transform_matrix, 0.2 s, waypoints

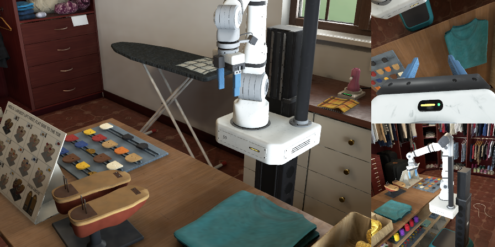R 370 151 375, -3 1 -100, 23 97 1, 73. Base. Camera 1305 980 806, -61 -68 -41, -74 68 -2
matrix: -0.973 0.229 -0.033 0.370 0.229 0.973 0.014 0.151 0.036 0.006 -0.999 0.375; gripper: 0.073
base: 0.000 0.000 0.000

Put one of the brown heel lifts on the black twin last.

matrix: -0.949 0.313 -0.036 0.394 0.311 0.949 0.048 0.097 0.049 0.034 -0.998 0.351
